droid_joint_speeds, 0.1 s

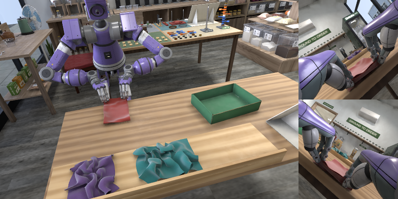R joints 63 47 -83 129 -40 -64 88, 457 -46 29, 62 19 -76, 72 22 65, 0, tips 14 36 126, 20 50 125, 3 50 127, -13 48 122. L joints 67 49 -87 130 -40 -65 91, 461 56 29, 62 -19 -76, -73 22 -65, 0, tips 15 -37 125, 21 -50 126, 4 -51 126, -13 -47 122. Torso joints 381. Base. Camera 1442 53 658, -81 14 -57, 22 97 -7

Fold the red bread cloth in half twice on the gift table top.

[0.26, 0.01, 0.20, 0.14, 0.64, -0.02, -0.24, 1.00, 0.000, 0.000, 0.000, 0.000, 0.000, 0.000, 0.000, 0.000, 0.000, 0.000, 0.000, 0.000, 0.27, 0.00, 0.17, 0.13, 0.61, -0.04, -0.31, 1.00, 0.000, 0.000, 0.000, 0.000, 0.000, 0.000, 0.000, 0.000, 0.000, 0.000, 0.000, 0.000, 0.000, 0.000, 0.000, 0.00]
